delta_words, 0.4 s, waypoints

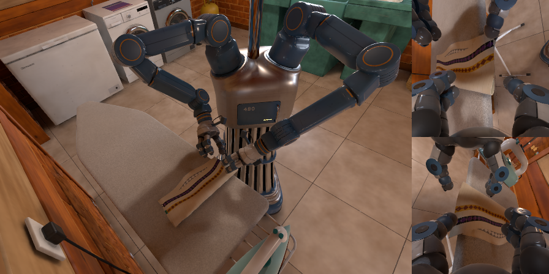R -32 648 534, 25 49 -83, -53 -65 -54, 70, tips 0 -47 116, 15 46 118, -15 46 117. L 41 674 480, -74 67 -4, 54 63 55, 70, tips 0 47 116, 15 -46 117, -15 -46 117. Camera 1586, -7 73 68, 100 10 0

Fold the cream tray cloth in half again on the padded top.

R right 9 down 45 away 7 tipnear 5 tipleft 4 close 12t500506500i500495500m500495500 L right 1 down 23 away 1 tipnear 5 tipleft 5 close 12t500494500i500505500m500505500
